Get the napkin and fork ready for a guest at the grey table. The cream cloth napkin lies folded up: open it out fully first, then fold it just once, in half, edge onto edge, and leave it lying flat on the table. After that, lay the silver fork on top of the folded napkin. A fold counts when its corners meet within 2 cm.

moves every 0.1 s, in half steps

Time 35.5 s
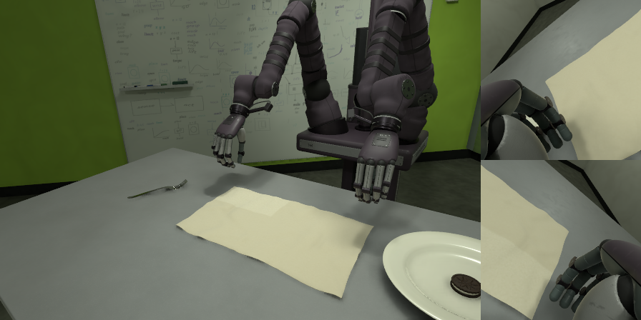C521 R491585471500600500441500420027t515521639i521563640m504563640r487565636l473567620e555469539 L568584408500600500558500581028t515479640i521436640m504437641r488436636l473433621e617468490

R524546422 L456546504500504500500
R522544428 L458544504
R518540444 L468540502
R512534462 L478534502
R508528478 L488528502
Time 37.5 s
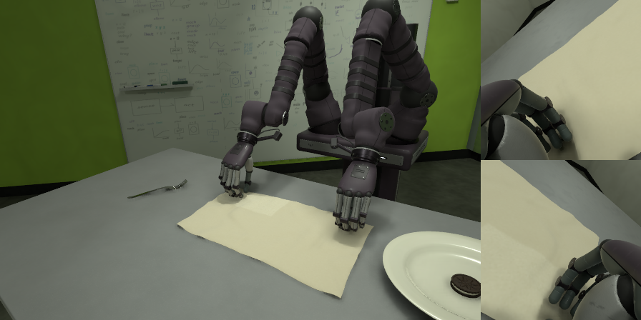C521 R495602455500600499441500420017t515528638i521559639m504561639r487559636l473561620e556481520 L559602408500600500560500580028t515480640i521437640m504437641r488436636l473433621e600480486

Rt501506499i500496499m500497500 Lt500495500i500504500m500505500r500505500l500505500
R502504504t501512497i499493498m500495499r500498500l500498500 Li500505500
Rt501513497i499492498m500495499r500498500l500498500 Lt500495500i500505500m500505500r500505500l500505500
Rt501510498i500494499m500496500r500497500l500497500 Lt500496500i500505500m500505500r500505500l500505500
Rt500506498i500495499m500497500r500496500l500496500 Lt500496500i500505500m500505500r500505500l500505500
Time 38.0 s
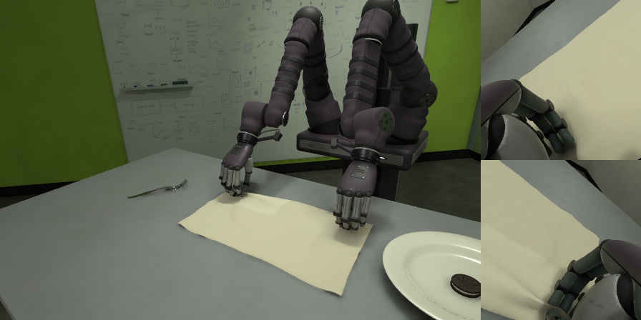C521 R495603455500600499441499420000t516538636i520553638m504555638r487555636l473558620e556481520 L559602408500600500560500580017t515475640i521443640m504443641r488442636l473440621e601480486

Rt500507498i500494499m500496500r500496500l500496500 Lt500496500i500505500m500505500r500505500l500505500
Rt500508498i499493499 Lt500495500i500505500m500505500r500505500l500505500
Rm500497500r500498500l500498500 Lt500495500i500505500m500505500r500505500l500505500
Rt501509498i500492498m500497500r500497500l500498500 Lt500495500i500505500m500505500r500505500l500506500
Rt501510497l500497500 Lt500495500i500505500m500505500r500505500l500506500
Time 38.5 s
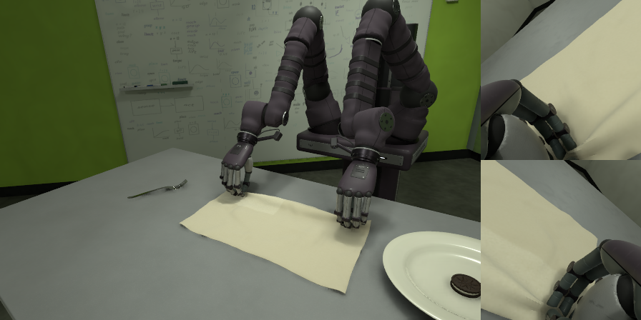C521 R495602455500600499441499420000t516538637i521552639m504550639r487550636l473552620e556481520 L559602408500600500560500580003t515470640i521452641m504452641r487451636l473449621e601480486

Rt501511496i500491497m500497499r500497500 Lt500494500i500505500m500506500r500505500l500506500
Rt501512496i499490497m500497499l500498500 Lt500499500i500505500m500506500r500505500l500505500
Lt501494499i500503499m500502499r500504500
Rr500499500l500499500 Lt501485496i499507497m500503498
Rm500498500r500499500l500498500 Lt502478493i498510495m500505497
Rt501513496 Lt503477492i498512494m500506497
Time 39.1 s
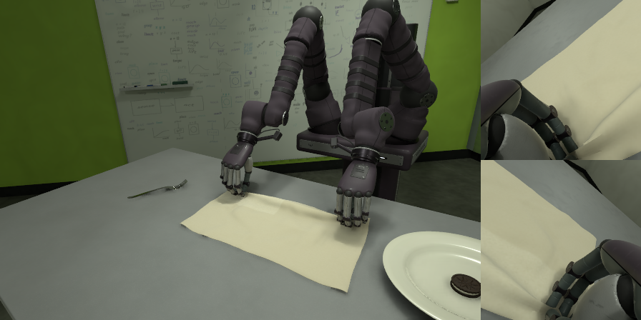C521 R495602455500600499441499420000t516538638i521551640m504548639r487547636l473549620e556481520 L559602408500600500560500580000t514467640i521454641m504457641r487458636l473455621e601480486

Ri499490496
Rm501497499r500499500
R502496502t501514495i498489496 L502496500
R500482500 L502480500
R500466498 L500466498
R498452498t501514495r500499500l500499500 L498454498
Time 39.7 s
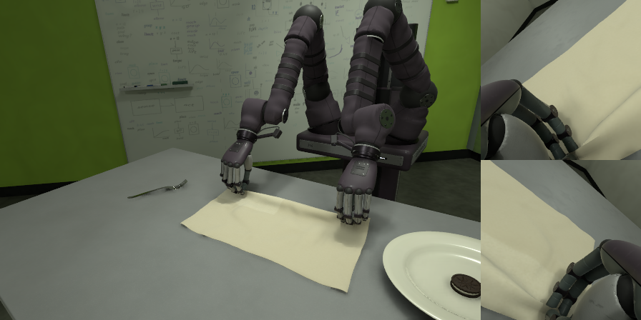C521 R495601455500600499441500420000t516538638i520551640m505548639r487546636l473548620e557480521 L559600408500600500560500580000t514467640i522454641m503457641r487458636l473455621e602478486

R498456498 L498458498
R498472500 L500472498
Ri499488496
Rm500497499
Rt501515495
Ri499488495m500497499r500499500l500499500
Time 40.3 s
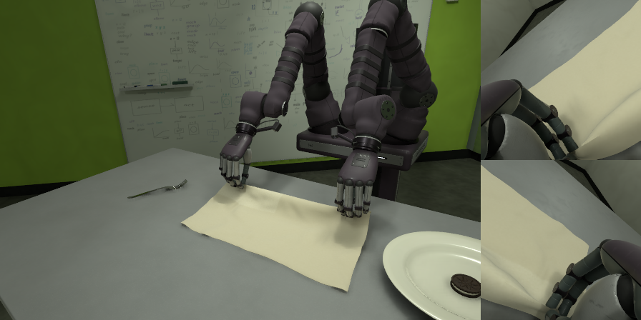C521 R495595454500600499441500420000t516538638i520551641m504547639r487545636l473547620e558478523 L559595407500600500560500580000t514467640i522454641m503457641r487458636l473455621e605476487

hold
R500496500t501516494m500496498 L500496500
R496482494496502502500 L496482494496500502500
R490464486492502506500 L490464486492500506500
R482444476488500510500 L482444476488500510500
R474434466486500512500 L474432466484500512500
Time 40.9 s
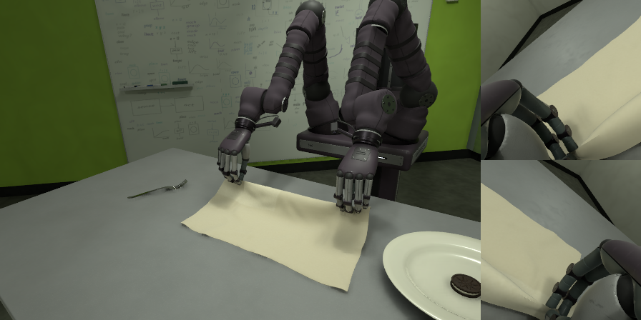C521 R492589451497600495440494420000t516538638i521551641m504547639r487544636l473546620e559477524 L557589405497600496560505580000t514467640i522454641m503457641r487458636l473455621e606475488

R464436452484500514500 L466434452482500514500
R458448440482500514500 L458446440482500514500
R452466428482500514500 L456466432484500512500
R450484424484500512500 L454484428484500512500
R450500422486500510500 L454502428486500510500
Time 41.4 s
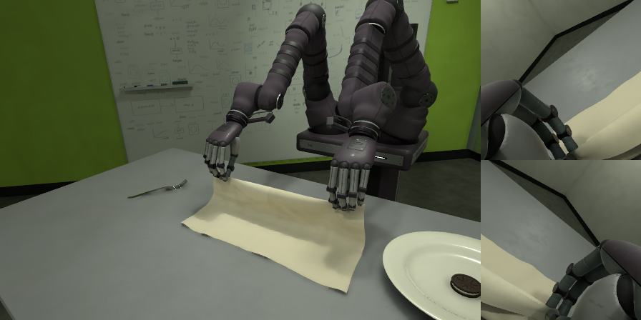C521 R483581437488598484441480421000t516538638i521551641m504547639r487544636l473546620e558479521 L547580391488598484559520579000t514466640i522454641m503457641r487458636l473455621e603477487

R452514428488500508500 L454516430488500510500
R456530434492500506500 L456530436
R460542442494500504500 L460542444494502504500
R466550452 L466550454
R470552462 L472554464e460562470
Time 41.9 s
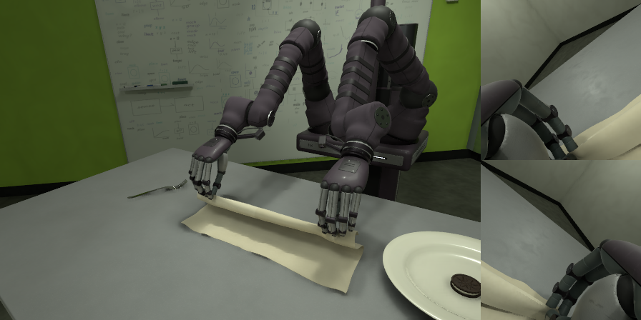C521 R474589424485597479442475422000t516538638i521551641m504547639r487544636l473546620e553491511 L539588378485597480559525577000t514466640i522454641m503457641r487458636l473455621e596488479

R478552474 L480552474
R486548482 L486548482
R492546490 L494546490
R496542496 L496540496
R500528500 L500528500
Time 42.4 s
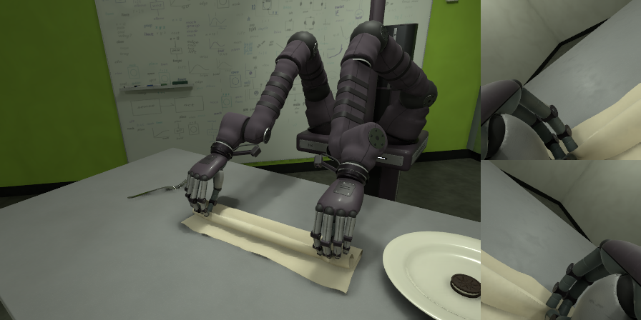C521 R472598421485597479442474423000t516538638i521551641m504547639r487544636l473546620e549500506 L536598375485597480559525577000t514466640i522454641m503457641r487458636l473455621e590497475

R502514500
L502504500
hold
hold
R500498502
R500492502 L500490502
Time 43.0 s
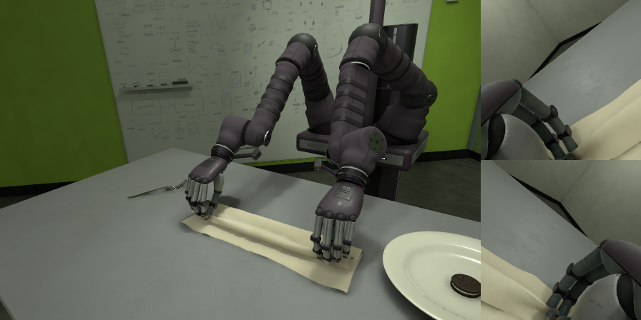C521 R472600420485597479442474423000t516538638i521551641m504547639r487544636l473546620e549502506 L536599375485597480559526577000t514466640i522454641m503457641r487458636l473455621e589499475

R500482504 L500476500
R500480506 L496472498
R500486508 L490480494
R500500508 L488500494
R500512506 L492516496
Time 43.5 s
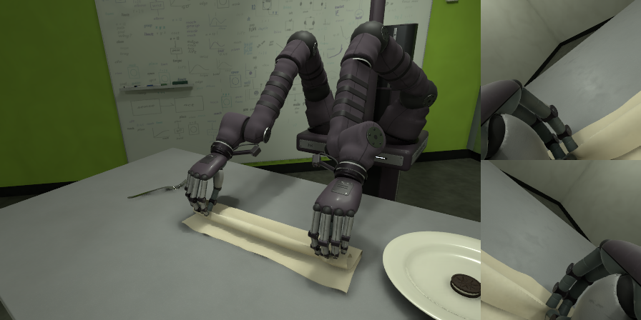C521 R471598421485597479442474423000t516538638i521551641m504547639r487544636l473546620e549500507 L535597374485597480559525577000t514466640i522454641m503457641r487458636l473455621e590498474

R500514504 L498522500
R502510502
hold
hold
hold
Lt503479493m501505497
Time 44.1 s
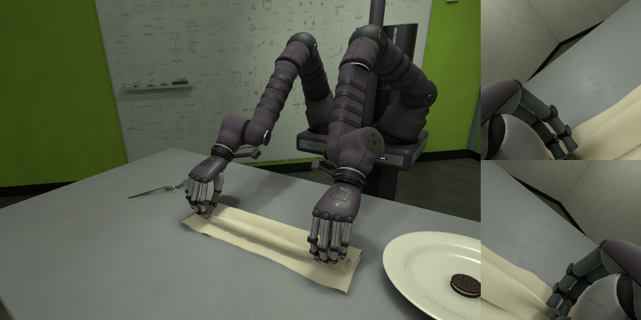C521 R472600422485597479442474423000t516538638i521551641m504547639r487544636l473546620e549501506 L535599374485597480559526577000t514466640i522454641m503457641r487458636l473455621e589500474

Rt501508497i500493497m500501500r500505500l500505501 Lt502487495i498505496m501499498r500495500l499494500
Rt500494500i500504499m500510501r500509499l499514501 Lt501502499i499492499m500488500r500487500l500487500
Rt499484501i500512499m500515501r500515500l500517500 Lt501513500i499484500m500483500r500484500l500484500
Rt499482502i500513500m500513501r501510499 Lt501516501i500485500m500484500r501489499
Rr500510500l500507500 Lr500490500l500492500
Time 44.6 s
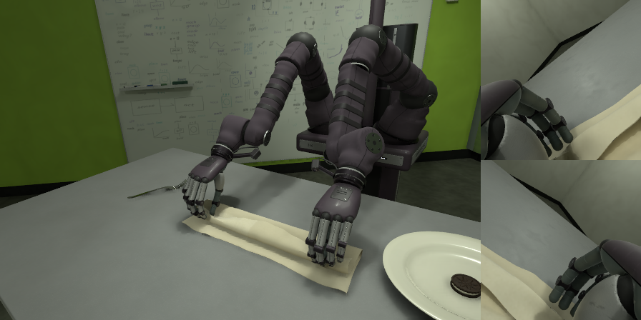C521 R472600422485597479442474423025t515522640i521563640m504562641r488559635l472564621e549501506 L535599374485597480559526577025t515478639i521437641m504438640r488441635l472438621e589500474

Rt500496500i500502500 Lt500503500i500497500m500497500l500494500
Rl500502500
R500494502 L500496502
R500478502 L500478502i500501500
R500460502 L500456500
